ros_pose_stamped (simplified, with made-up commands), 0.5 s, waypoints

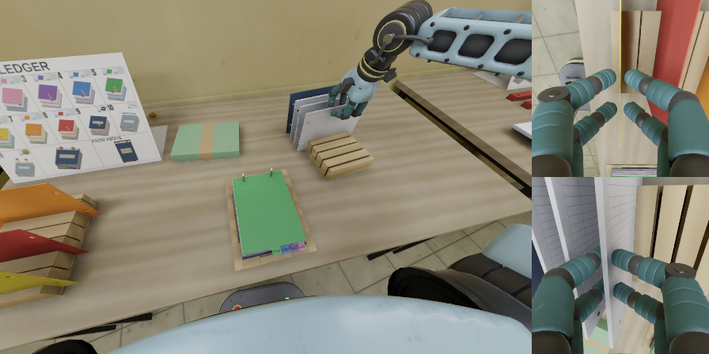R 541 -304 141, 32 5 -95, -93 -16 -32, 0, tips 19 -14 134, 19 -1 124, -19 -1 124, -19 -15 133. L 233 478 179, -1 0 -100, 100 4 -1, 7, tips 18 11 131, 19 -12 131, -19 -11 131, -19 11 131. Base. Camera 125 -12 446, 58 -11 -80, -18 -98 0
right_pose: {position: {x: 0.5410, y: -0.3039, z: 0.1407}, orientation: {x: -0.754, y: 0.636, z: -0.106, w: 0.125}}
right_gripper: {position: 0.0000}
right_thumb: {thumb_x: 0.0190, thumb_y: -0.0143, thumb_z: 0.1335}
right_index: {index_x: 0.0186, index_y: -0.0006, index_z: 0.1240}
right_middle: {middle_x: -0.0186, middle_y: -0.0007, middle_z: 0.1243}
right_ring: {ring_x: -0.0186, ring_y: -0.0154, ring_z: 0.1327}
left_pose: {position: {x: 0.2330, y: 0.4780, z: 0.1788}, orientation: {x: -0.692, y: -0.722, z: 0.002, w: 0.002}}
left_gripper: {position: 0.0070}
left_thumb: {thumb_x: 0.0183, thumb_y: 0.0115, thumb_z: 0.1309}
left_index: {index_x: 0.0186, index_y: -0.0117, index_z: 0.1309}
left_middle: {middle_x: -0.0186, middle_y: -0.0110, middle_z: 0.1307}
left_ring: {ring_x: -0.0186, ring_y: 0.0115, ring_z: 0.1307}
base: {forward: 0.0000, left: 0.0000, turn_left: 0.000}

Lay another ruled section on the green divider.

right_pose: {position: {x: 0.5358, y: -0.2991, z: 0.2165}, orientation: {x: -0.742, y: 0.653, z: -0.087, w: 0.122}}
right_thumb: {thumb_x: 0.0193, thumb_y: 0.0000, thumb_z: 0.1285}
right_index: {index_x: 0.0186, index_y: -0.0121, index_z: 0.1164}
right_middle: {middle_x: -0.0186, middle_y: -0.0122, middle_z: 0.1165}
right_ring: {ring_x: -0.0186, ring_y: -0.0055, ring_z: 0.1297}
left_pose: {position: {x: 0.2331, y: 0.4777, z: 0.1790}, orientation: {x: -0.692, y: -0.722, z: 0.000, w: -0.001}}
left_gripper: {position: 0.0072}
left_thumb: {thumb_x: 0.0183, thumb_y: 0.0120, thumb_z: 0.1306}
left_index: {index_x: 0.0186, index_y: -0.0119, index_z: 0.1310}
left_middle: {middle_x: -0.0186, middle_y: -0.0113, middle_z: 0.1308}
left_ring: {ring_x: -0.0186, ring_y: 0.0118, ring_z: 0.1308}
base: {forward: -0.0001, left: 0.0000, turn_left: 0.000}
